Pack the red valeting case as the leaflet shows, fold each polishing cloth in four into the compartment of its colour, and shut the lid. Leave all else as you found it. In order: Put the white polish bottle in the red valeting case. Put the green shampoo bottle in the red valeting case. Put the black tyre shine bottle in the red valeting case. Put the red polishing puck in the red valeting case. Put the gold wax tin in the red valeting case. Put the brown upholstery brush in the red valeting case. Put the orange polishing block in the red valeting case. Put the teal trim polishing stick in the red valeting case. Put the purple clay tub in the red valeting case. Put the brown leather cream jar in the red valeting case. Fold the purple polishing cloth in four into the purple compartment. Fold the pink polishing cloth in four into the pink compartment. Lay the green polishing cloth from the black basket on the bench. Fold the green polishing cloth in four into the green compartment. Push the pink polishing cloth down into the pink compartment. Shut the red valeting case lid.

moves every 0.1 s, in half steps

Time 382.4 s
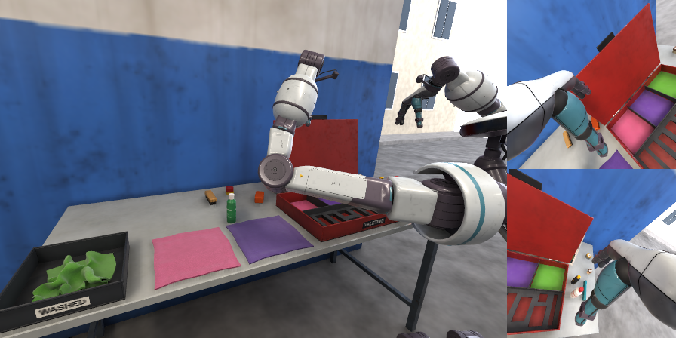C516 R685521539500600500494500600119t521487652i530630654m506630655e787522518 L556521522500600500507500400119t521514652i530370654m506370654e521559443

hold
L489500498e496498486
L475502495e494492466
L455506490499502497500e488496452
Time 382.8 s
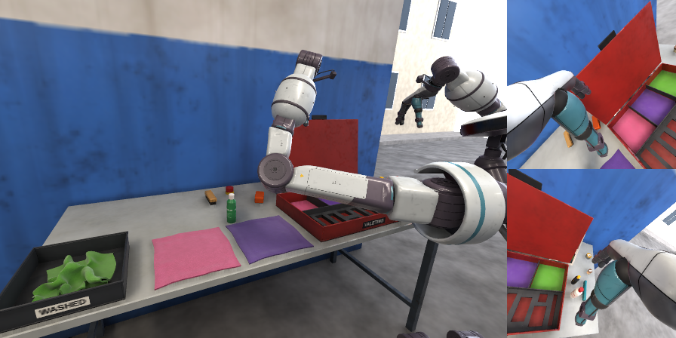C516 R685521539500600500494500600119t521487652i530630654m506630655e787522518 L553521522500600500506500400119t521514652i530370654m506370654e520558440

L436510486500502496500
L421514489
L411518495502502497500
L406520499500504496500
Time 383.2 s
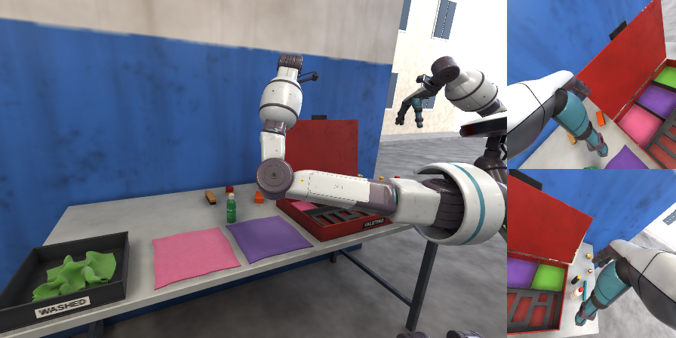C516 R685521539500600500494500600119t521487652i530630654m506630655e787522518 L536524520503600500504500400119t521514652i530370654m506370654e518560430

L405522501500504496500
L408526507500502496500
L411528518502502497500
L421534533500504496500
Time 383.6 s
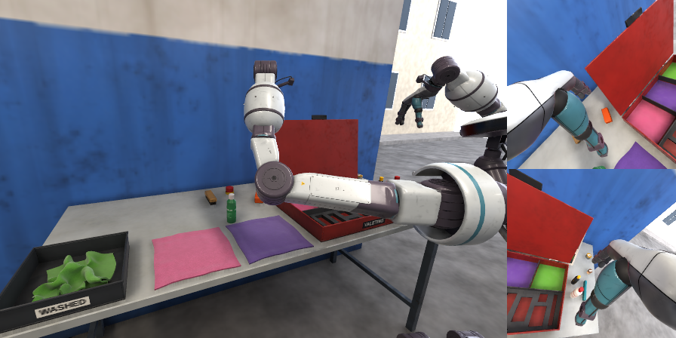C516 R685521538500600500494500600119t521487652i530630654m506630655e787522518 L517529523507600500502500400119t521514652i530370654m506370654e517561425

L431538548500504496500e503502515
L441542563501504494500
L449544570501506494500
L455546574500506496500
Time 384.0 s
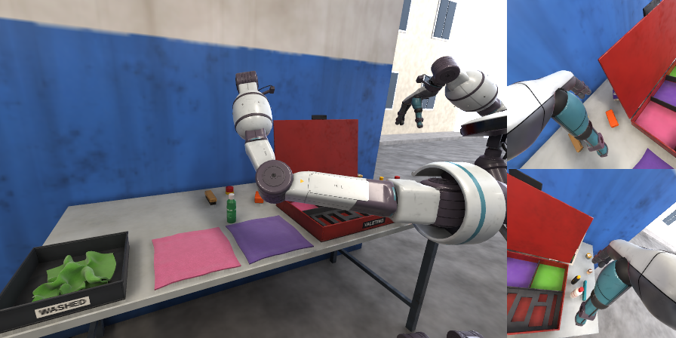C516 R685521539500600500494500600119t521487652i530630654m506630655e787522518 L505538535513599500497500400119t521514652i530370654m506370654e518562432

L461546577500506496500
L462546578500506496500
L462548578500506493500e519498567
L470548580500506493500e523494569
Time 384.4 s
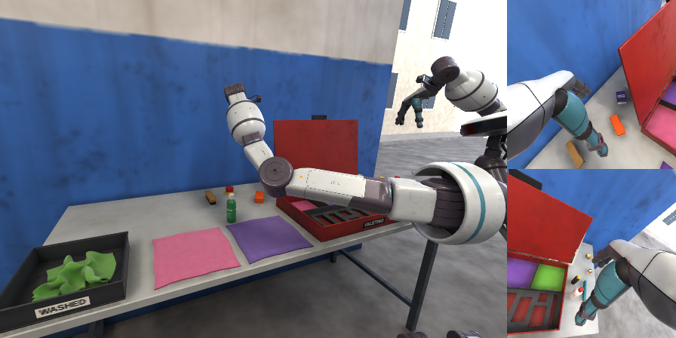C516 R685521539500600500494500600119t521487652i530630654m506630655e787522518 L496548551519598498493499400119t521514652i530370654m506370654e521563446

L483544582501506494500
L498542584500506496500
L507538580500504496500
L513530570499504497500
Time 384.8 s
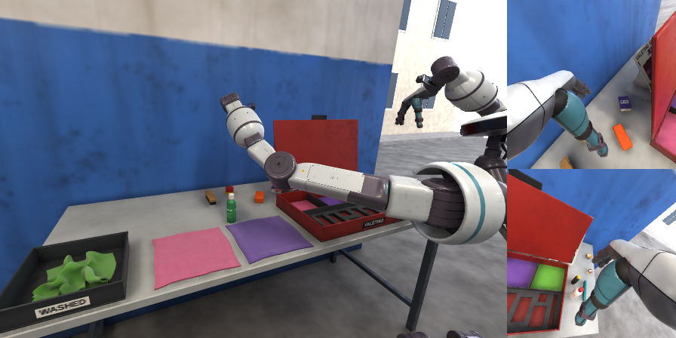C516 R685521539500600500494500600119t521487652i530630654m506630655e787522518 L496557568524597497489500401119t521514652i530370654m506370654e528561462

L516524557499504497500
L515518546501502498500
L511514534501502498500
L507508520
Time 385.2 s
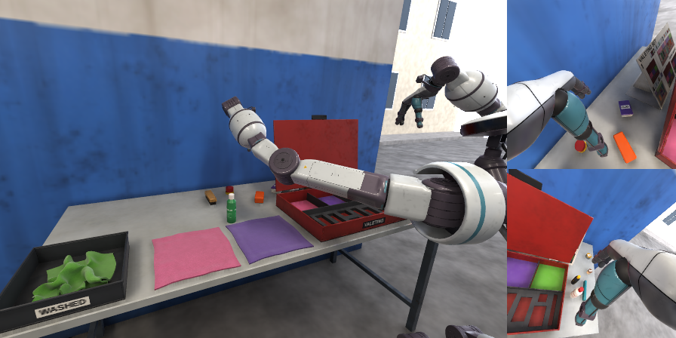C516 R685521539500600500494500600119t521487652i530630654m506630655e787522518 L498561576526596496486500401119t521514652i530370654m506370654e533560471

L504502509
hold
hold
hold
B500501505
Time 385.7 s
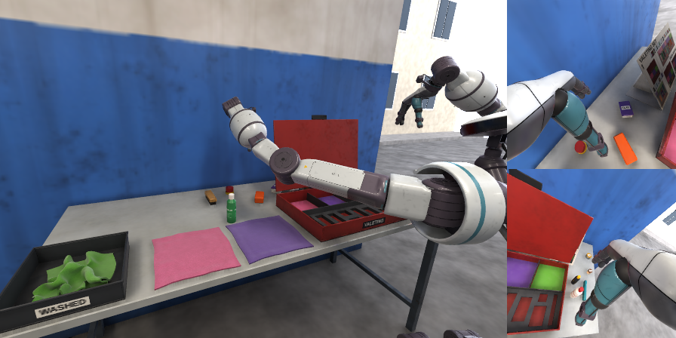C516 R685521539500600500494500600119t521487652i530630654m506630655e787522518 L499561577526597496486500401119t521514652i530370654m506370654e533560472

B500505518
B500510535
B499514551
B499517562
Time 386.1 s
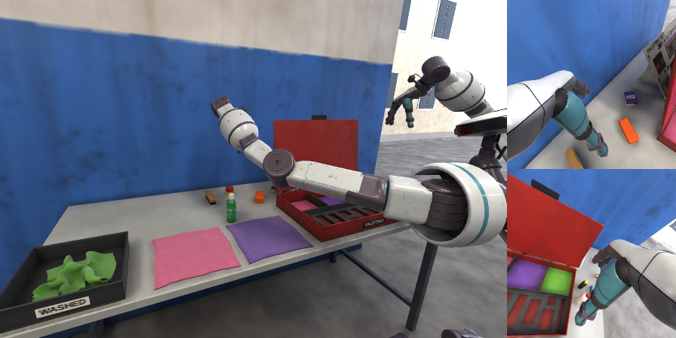C516 R669521538499600500485500599119t521487652i530630654m506630655e772522526 L480561559525597498495499400119t521514652i530370654m506370654e523560457

B499519567
B499519567
B499517562
B499514553
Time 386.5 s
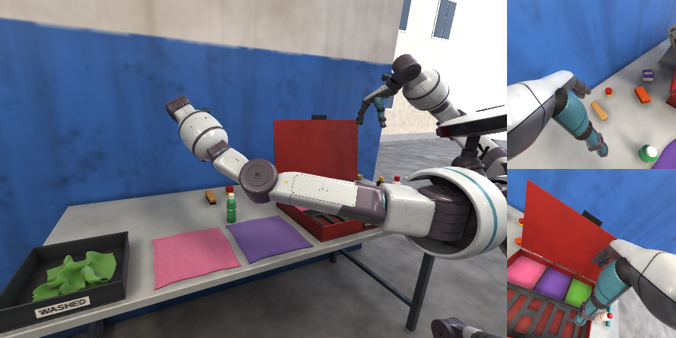C516 R631521529500600500466500594119t521487652i530630654m506630655e736522538 L442561513526596504515500401119t521514652i530370654m506370654e505560422

B499511539
B500506521
hold
hold
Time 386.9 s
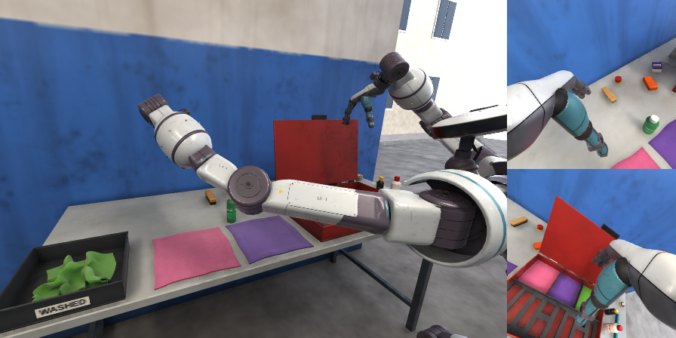C516 R618521523501600500459500591119t521487652i530630654m506630655e721522540 L430561493526596506522501403119t521514652i530370654m506370654e500560407

hold
hold
hold
hold
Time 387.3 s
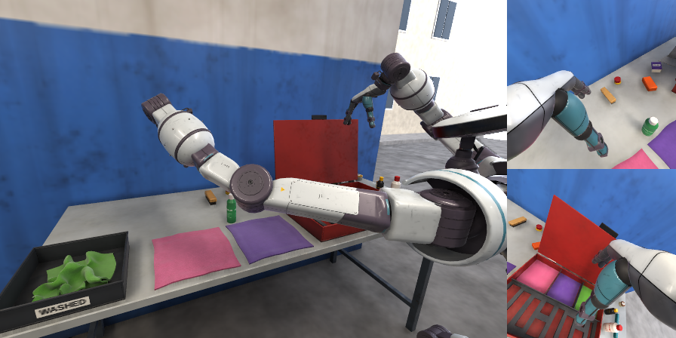C516 R619521524500600500459500591119t521487652i530630654m506630655e722522540 L431561494525597506522500402119t521514652i530370654m506370654e500560408

hold
hold
hold
hold
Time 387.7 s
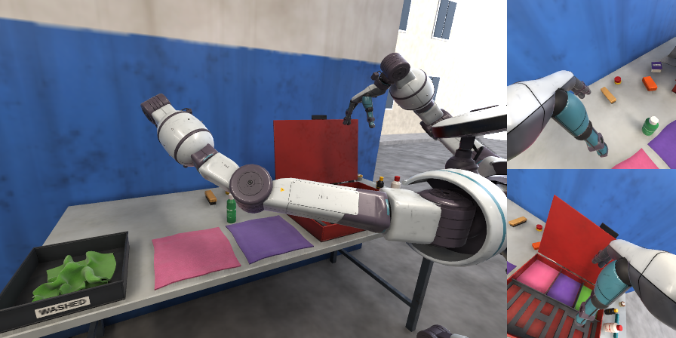C516 R619521524500600500459500591119t521487652i530630654m506630655e722522540 L431561494525597506522500402119t521514652i530370654m506370654e500560408

R512506507503496499500t500501501i500499501m500498500e528494495 L505502496502502504500t500499500i500501500m500502500
R527512518507492500500t500505501i500495501m500495500e562488489 L512502491502506508500t500495501i500505501m500505500
R548518530510486499500t500508501i500492501m500492500e593488482 L523502483505508512500t500492501i500508501m500509500
R564524537513482498500t500510501i500491500m500490500e606508485 L533502479507510516500t500490501i500510501m500510500
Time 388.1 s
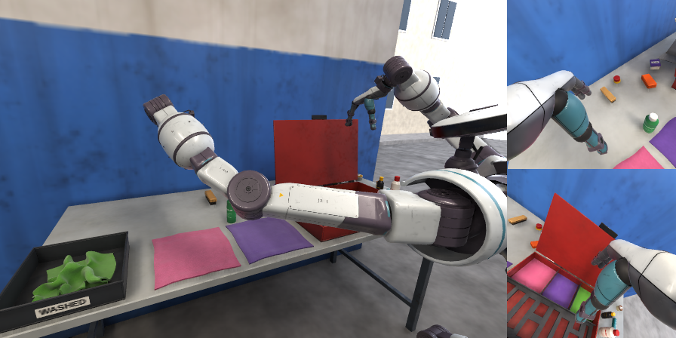C516 R624523528501600504454497589112t521491653i530622656m506626654e733520538 L433562493520598506518503402114t522509653i530375655m506375654e499564402

R575530543516478500500t500510500i500495499m500489500e610538489 L536506477508514518500t500489500i500510500m500511500
R580536546519476499500t500511500i500497498m500489500e612558490 L536510477509516521500t500489500i500510500m500511500
R584542546518476497500t500511500i500496499m500489500e615566485 L536512477509516521500t500489500i500510500m500511500
R584542543518476497500t500505500i500493499m500490500e613572480 L537512475510516519500t500494500i500510500m500511500
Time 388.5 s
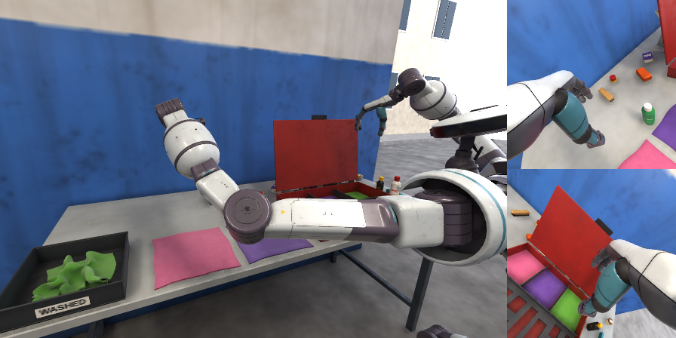C516 R640531538501598518439486578089t522504653i530615655m506612654e756530535 L440563488505599511507510401087t522496653i530388655m506388654e498571385

R584544539520474498500t500505500i500490500m500495500e610582473 L540512475510516519500t500494500i500504500m500505500
R585546537520474498500t500504500i500496500m500496500 L539514476510516519500t500495500i500504500m500504500
R585550537520474498500i500496500 L537516480510516519500t500496500i500501500m500501500
R583548536518474497500t500503500i500498500m500498500 L536516481509516521500t500492500i500505500m500503500
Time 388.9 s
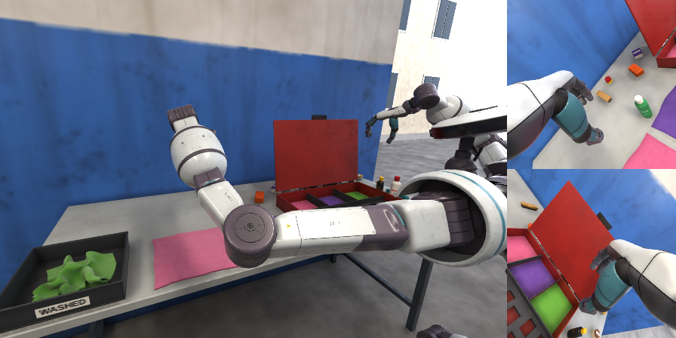C516 R658540546498595532425477562076t522510653i530608655m506606654e780547527 L447566484491598517494517402074t522489653i530395655m506395654e499574368

R582548531520472498500t499500500i500499500 L536520481509516521500t500499500i500501500m500501500
R577546526520472498500t500501500i500499500e613550408 L536520481509516521500
R576546520520472498500e607538398 L535520483510516519500
R573546517520472498500 L534520485510516519500
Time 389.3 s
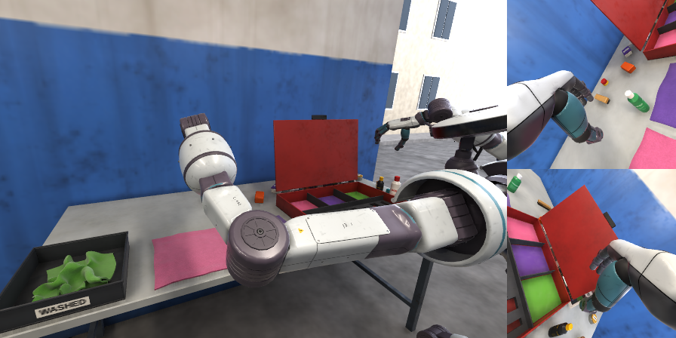C516 R672549552493590544415472545074t521511653i530606655m506605655e804558509 L454570481479595523481520404071t522487653i530396655m506396654e503568351

R576546516523472497500 L533522487509516521500
R578548513523470497500 L535522488509516521500
R578548508520470498500 L534522489509516521500
R576550504520470498500 L531522490509516521500
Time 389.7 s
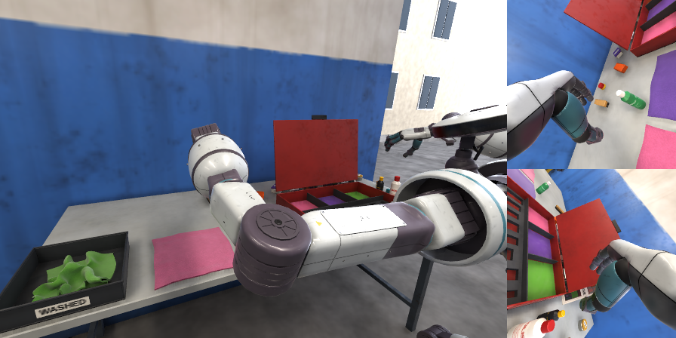C516 R690560555483581557407469517074t521511653i530605655m506605655e822562482 L462575478466588533465521409072t522488653i530396655m506396654e509558337

R572550502520470498500e550504381 L532524493509516521500
R570552503520472498500 L531526495510516519500
R563552504522472499500 L531526499509516521500
R555556501521472496500 L532528500509516521500
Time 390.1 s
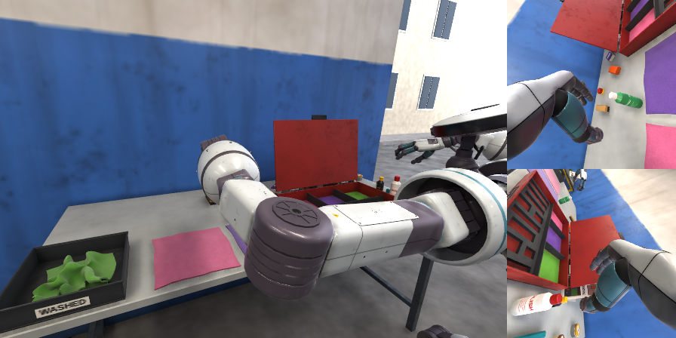C516 R704570556472571564405469492074t521511653i530605655m506605655e831563458 L468579478457579543452520415072t522488653i530396655m506396654e514551328

R544554500521470496500 L534530501509516521500
R536554498521470496500 L532532500509514521500
R527552497521470496500e504542477 L533536503509516521500e509496489
R521552496521470496500e501544487 L533538503508516523500e509510484
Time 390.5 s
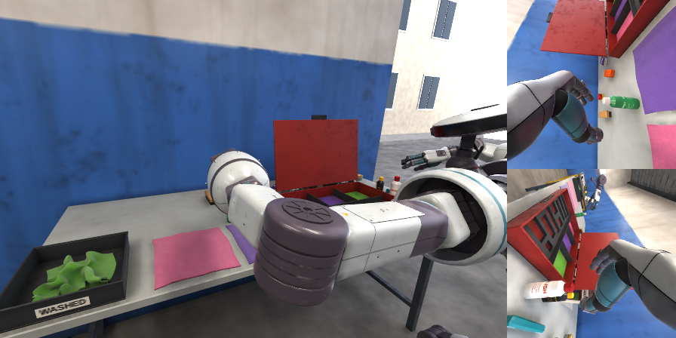C516 R711579556461562567408474470074t521511653i530605655m506605655e833570449 L474585478451570552442517421072t522488653i530396655m506396654e517548323

R518552497521472496500e501536491 L532542505508516523500
R516554496522472494500 L534544506509516521500
R515554497524470495500 L534544506509516521500
R515554497523470497500 L534544506509514521500
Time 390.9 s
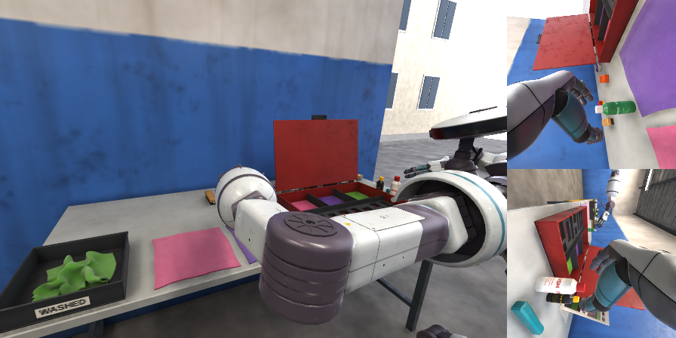C516 R715591554446551567418485445074t521511653i530605655m506605655e833576447 L482594480446556563429511430072t522488653i530396655m506396654e518553320

R513554498520474498500 L533546507507514520500
R511552497518476497500 L530542508507514520500
R506546497515478495500 L524538507506512517500
R505538499512482495500 L519532506505510512500
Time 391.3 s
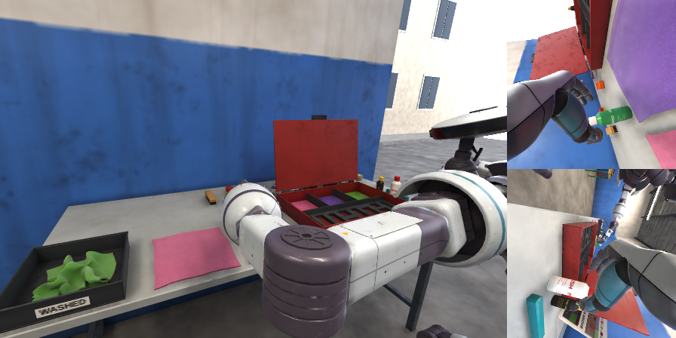C516 R717601554436544563428494431074t521511653i530605655m506605655e832579448 L487602481445546570422504437072t522488653i530396655m506396654e518558319

R503528499508486498500 L516524504504508509500
R503520499507492500500 L511516504503506506500
R501510498504496498500 L506508501
R501502498501498498500
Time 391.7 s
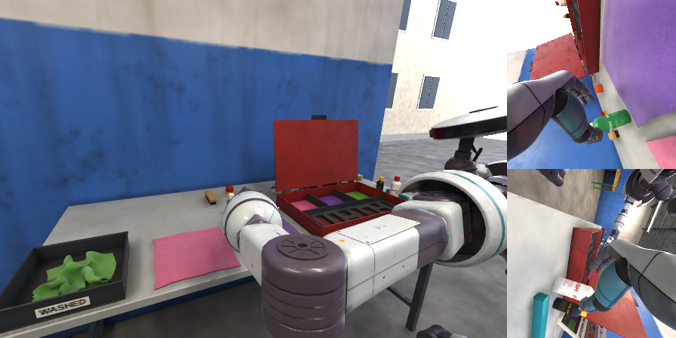C516 R717606553431540560434500425074t521511653i530605655m506605655e832580450 L490606483446540574419501441072t522488653i530396655m506396654e518561319

R500500500
hold
hold
hold
R491510508
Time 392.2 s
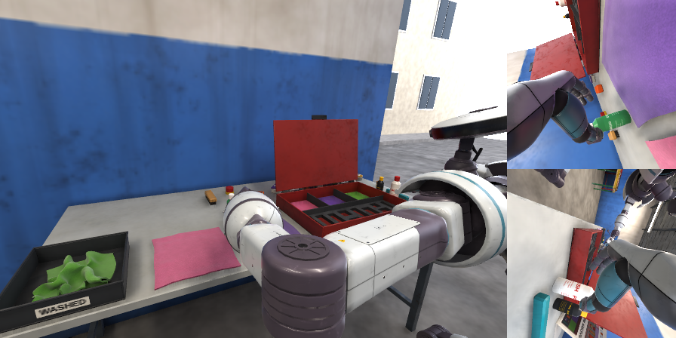C516 R717606553431541560435500424074t521511653i530605655m506605655e832579450 L490606483446541574419501441072t522488653i530396655m506396654e518561319

R478522518
R469530526
R466534531
R466532531
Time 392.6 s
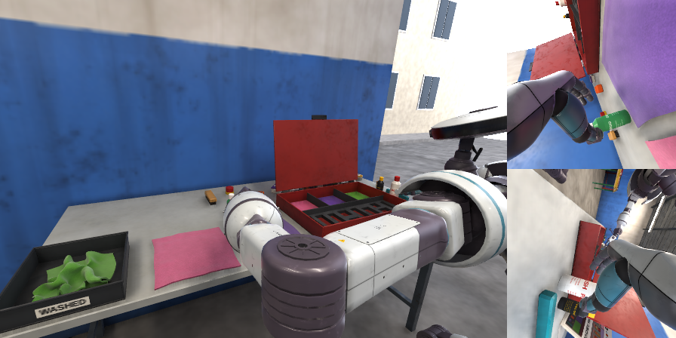C516 R711613559431541559435500424074t521511653i530605655m506605655e830577458 L490606483446541574419501441072t522488653i530396655m506396654e518561319

R467528529
R472522525
R476516521
R482512515
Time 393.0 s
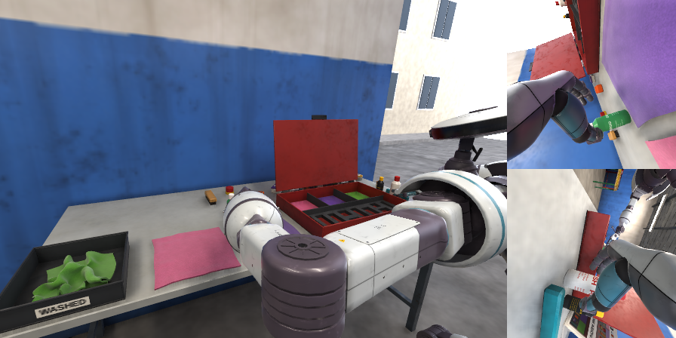C516 R705617564431541559435499424074t521511653i530605655m506605655e828575467 L490606483446541574419501441072t522488653i530396655m506396654e518561319

R485508510
R493504505
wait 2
Rt500501500i500498500m500498500
Rt500505500i500495500m500495500
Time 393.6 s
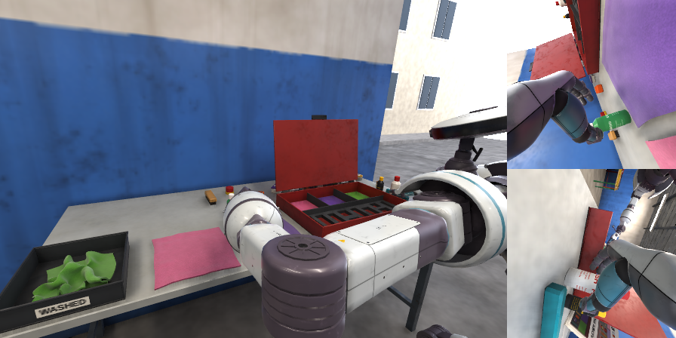C516 R703618565431541559435500424073t521511653i530605655m506605655e827574470 L490606482446541574419501441072t522488653i530396655m506396654e518561319

hold
Rt500505500i500495500m500495500
Rt500504500i500495500m500495500
Rt500504500i500495500m500495500
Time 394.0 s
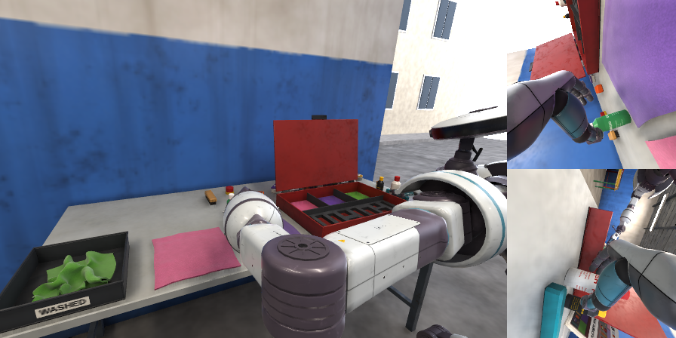C516 R703618565431541560435500424062t522517653i530599655m506598655e827574470 L490606483446541574419501441072t522488653i530396655m506396654e518561319

Rt500504500i500495500m500495500
Rt500504500i500495500m500495500
Rt500504500i500495500m500495500
Rt500504500i500495500m500495500
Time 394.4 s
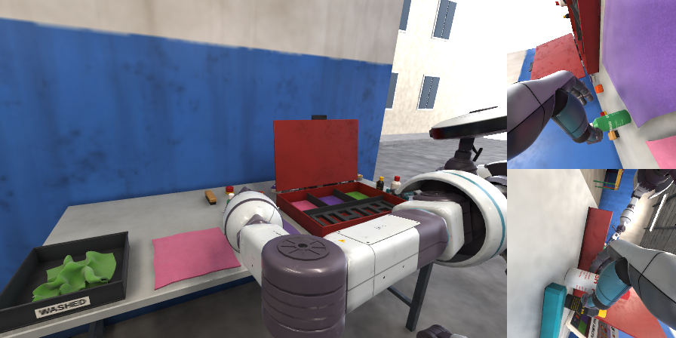C516 R703618565431541560435500424051t522521653i529593655m506592655e827574470 L490606483446541574419501441072t522488653i530396655m506396654e518561319

Rt500504500i500495500m500495500
Rt500504500i500495500m500495500
Rt500504500i500495500m500495500
Rt499500500i500501500m500499500
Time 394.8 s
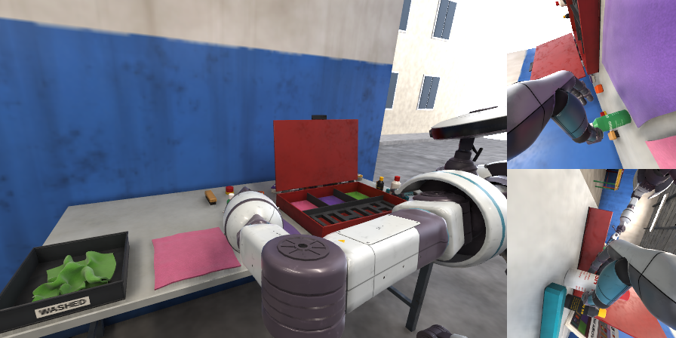C516 R703618565431541559435500424043t521524654i529588655m506587655e827574470 L490606482446541574419501441072t522488653i530396655m506396654e518561319

Rt500506499i500497499m500499499
Rt501512498i500493499m500497499
Rt501517497i500489498m500495498
hold
Rt501517497i500488497m500493498
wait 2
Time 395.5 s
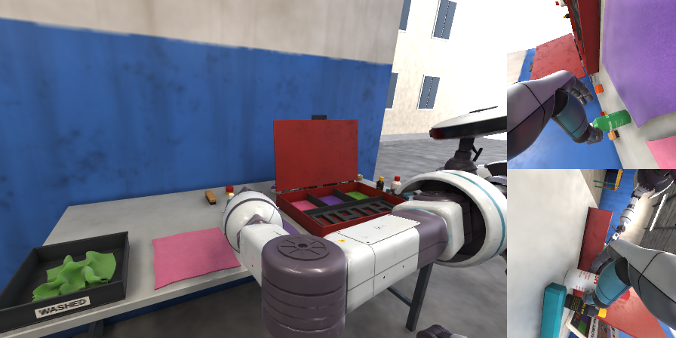C516 R703618565431541559435500424040t522526653i530587655m506586654e827574470 L490606483446541574419501441072t522488653i530396655m506396654e518561319

R500484500
R500468500
R501448498
R501434494498500499500
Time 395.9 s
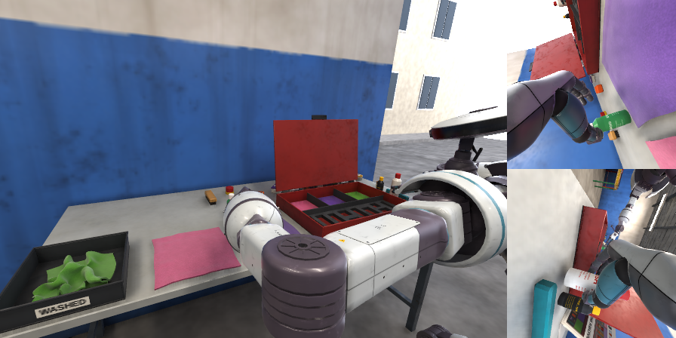C516 R703614565431541559435500424040t522526653i530586654m506586654e827574469 L490606483446541574419501441072t522488653i530396655m506396654e518561319

R500418488492500498500
R497412482483500493500
R487416474477500492500
R477428468474498490500
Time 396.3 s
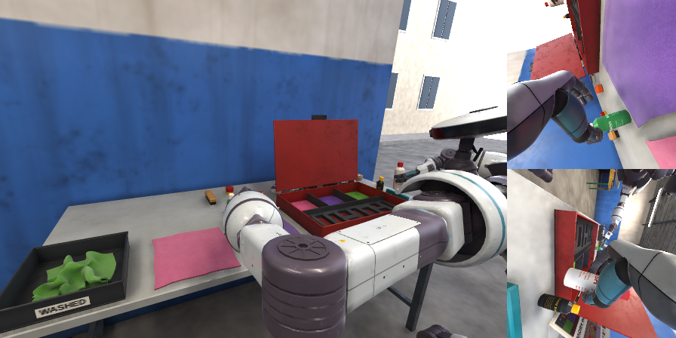C516 R703595561433550555434494425040t522526653i530586654m506586654e827573469 L490606483446541574419501441072t522488653i530396655m506396654e518561319

R468452468471498490500
R459472467471498490500
R448484466471498490500
R439486462472498489500
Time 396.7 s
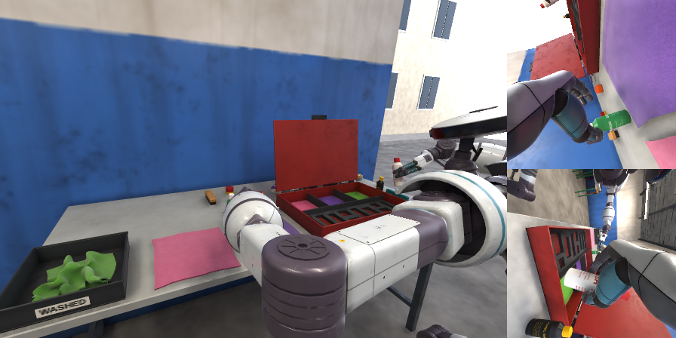C516 R695589553437565542434484426040t522526653i530586654m506586654e824569477 L490606483446541574419501441072t522488653i530396655m506396654e518561319

R432486458472498489500
R426488455471498490500
R424490456471498490500e465472561
R423492458473498491500e461466563 Le501494503
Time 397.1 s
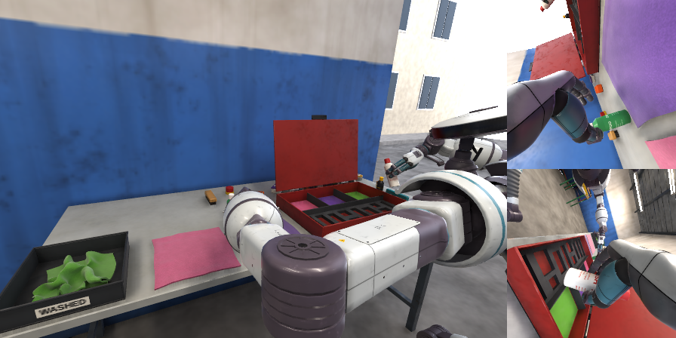C516 R680587544443578526433474430040t522526653i530586654m506586654e818565490 L490606483446541574419501441072t522488653i530396655m506396654e518560319

R421492457475498491500e458464561
R419494456474498490500
R418494458474500490500
R423498458473500491500
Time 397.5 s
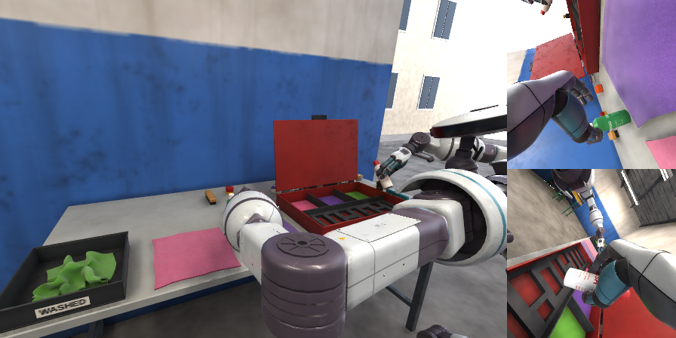C516 R665586535448585512432468434039t522526653i530586654m506586654e808558504 L490606482446541574419501441072t522488653i530396655m506396654e518560320

R421496457474498492500e442470561
R422498455474498492500e440476560
R421498457477500492500e438490559
R423502458481500494500e439492555
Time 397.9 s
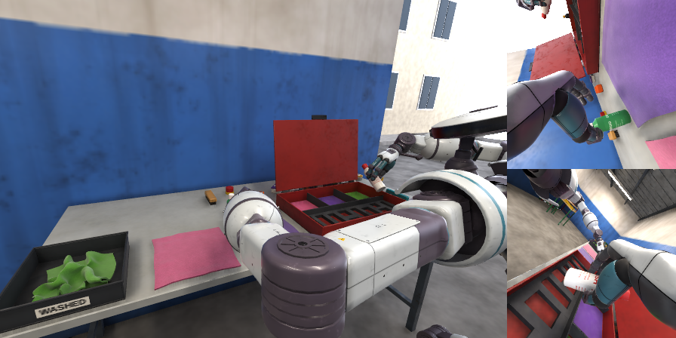C516 R646586524456589493429460442039t522526653i530586654m506586654e795553517 L490606483446541574419501441072t522488653i530396655m506396654e518560319

R423504458484500496500e436486551
R424504456484498496500e433496552
R422506455484498496500e431508552
R421508457483500497500e427518550
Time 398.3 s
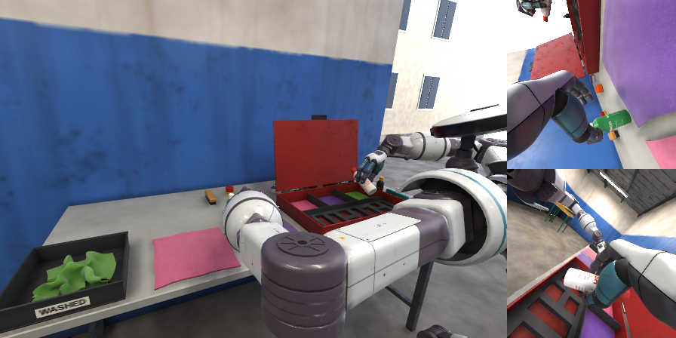C516 R632587515460590483428457445039t522526653i530586654m506586654e780551529 L490606482446541574419501441072t522488653i530396655m506396654e518560320

R423512458483500497500e423520546
R424512459484500496500e422518543
R423512458484500496500e421526542
R423518458484500496500
